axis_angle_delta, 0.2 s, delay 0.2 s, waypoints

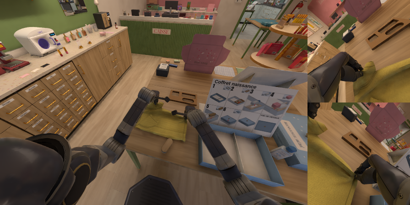R 550 -92 34, 13 0 -99, 99 -2 13, 0, tips 15 39 125, 21 50 125, 6 49 126, -13 47 122, -28 49 109. L 594 129 76, 12 0 -99, -99 1 -12, 0, tips 15 -40 125, 22 -52 126, 3 -51 125, -12 -47 122, -28 -49 109. Base. Head 14 48. Camera 111 20 620, 65 17 -74, 25 -97 0

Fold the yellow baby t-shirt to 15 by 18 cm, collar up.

right position: -1.6 0.0 1.2; rotation: -0.04 -1.00 0.00 7.6; gripper: 0.1; thumb: 0.6 3.9 -2.1; index: -0.2 -2.1 -1.0; middle: -0.1 -1.2 -0.6; ring: 0.0 0.0 0.0; little: 0.0 0.1 0.0
left position: -4.6 -0.1 2.5; rotation: 0.00 -1.00 -0.06 7.6; thumb: 0.5 -3.9 -2.1; index: -0.3 2.3 -1.1; middle: 0.1 0.9 -0.5; ring: 0.0 0.0 0.0; little: 0.0 0.0 0.0
base: 0.0 0.1 0.0
